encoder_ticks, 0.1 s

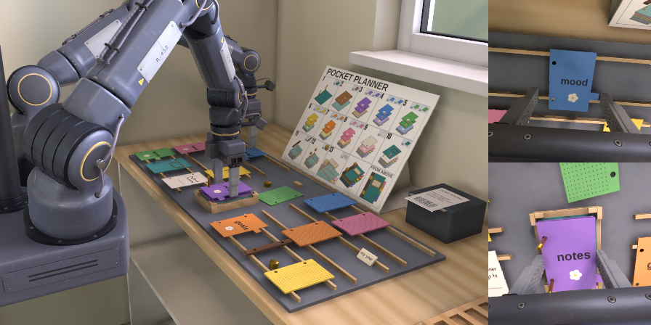R joints -30 53 -5 97 -21 41 45, 442 1 52, 0 0 -100, 0 -100 0, 69. L joints 3 59 -4 56 -19 64 3, 632 259 68, 0 0 -100, 0 -100 0, 83. Torso joints 480. Base. Camera -88 -1059 552, 45 82 -35, 88 -48 1
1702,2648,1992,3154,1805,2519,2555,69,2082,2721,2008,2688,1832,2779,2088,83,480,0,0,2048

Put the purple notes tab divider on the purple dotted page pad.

1705,2654,1991,3155,1804,2510,2554,79,2082,2722,2008,2688,1832,2779,2088,83,480,0,0,2048
